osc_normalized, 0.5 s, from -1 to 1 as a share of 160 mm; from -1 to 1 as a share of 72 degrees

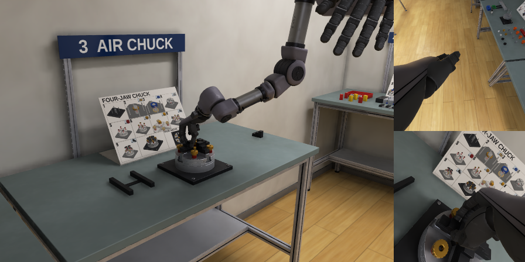R 430 -369 967, 1 -1 -100, 35 -94 1, 15, tips 15 31 124, 22 62 125, 5 61 125, -12 43 55, -28 40 51. L 447 331 1402, -6 -50 -87, -78 -52 35, 29, tips 55 -104 74, 30 -143 97, 5 -154 102, -20 -144 98, -44 -120 88. Base. Camera 926 775 1410, -40 -86 -30, -91 42 1

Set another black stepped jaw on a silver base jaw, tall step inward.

[0.001, 0.001, -0.019, 0.000, 0.000, 0.000, 0.98, -0.007, -0.024, 0.021, 0.003, 0.011, 0.006, 0.000, 0.008, 0.007, 0.000, 0.000, 0.000, 0.000, 0.000, 0.000, 0.000, 0.000, 0.000, 0.000, 0.000, 0.000, 0.39, 0.000, 0.000, 0.000, 0.000, 0.000, 0.000, 0.000, 0.000, 0.000, 0.000, 0.000, 0.000, 0.000, 0.000, 0.000, 0.000, 0.000, 0.000]
